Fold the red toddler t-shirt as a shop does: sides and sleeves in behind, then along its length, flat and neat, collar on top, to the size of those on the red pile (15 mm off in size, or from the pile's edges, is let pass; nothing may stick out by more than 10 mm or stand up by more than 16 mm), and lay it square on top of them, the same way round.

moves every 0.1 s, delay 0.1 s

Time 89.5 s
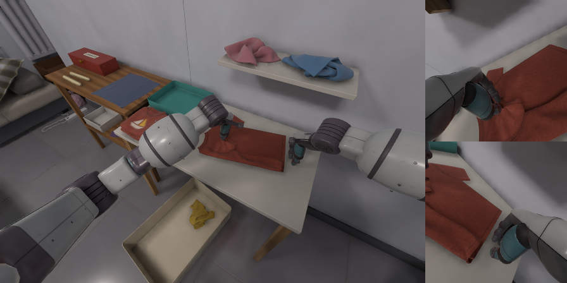C548 R585651359498599489520511597014t521541653i530575655m506575655e652567251 L513647390500600500472500404004t521454653i529430654m506430654e412620303 E512548

L506493521t500511500i500490500m500489500
L506494523t500511500i500489500m500489500
L507497523t500509500i500492500m500492500
L507500523
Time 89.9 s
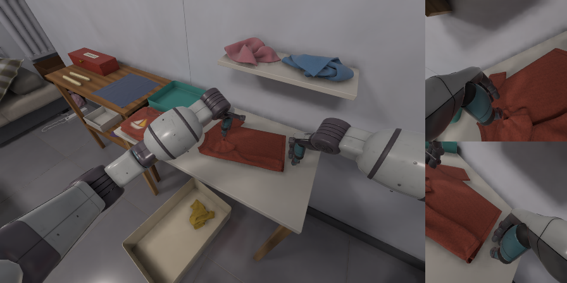C548 R585651359498599489520511597014t521541653i530575655m506575655e652567251 L515645398500600500472500404028t521466653i529418654m506417654e417618307 E512548

L506502522
L506502523
L507503523
L507504523e513491510
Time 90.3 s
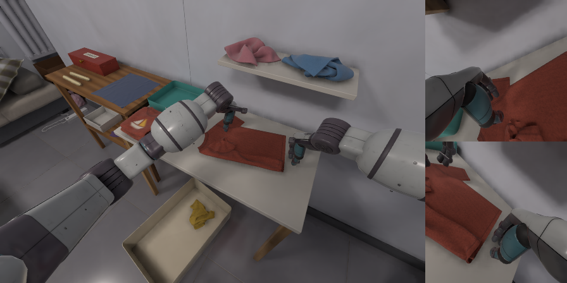C548 R585651359498599489520511597014t521541653i530575655m506575655e652567251 L518645408500600499471500404038t521471653i529413654m506413654e423615311 E512548

L507504523e513491511
L505504523
L506504521
L506503521
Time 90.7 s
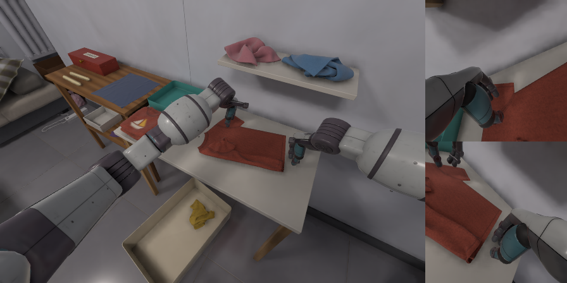C548 R584651359498599489520511597014t521541653i530575655m506575655e652567251 L520647417500600499471499404038t521471653i529413654m506413654e429611315 E512548

L506503520
L506504519
L506504517
L504504516
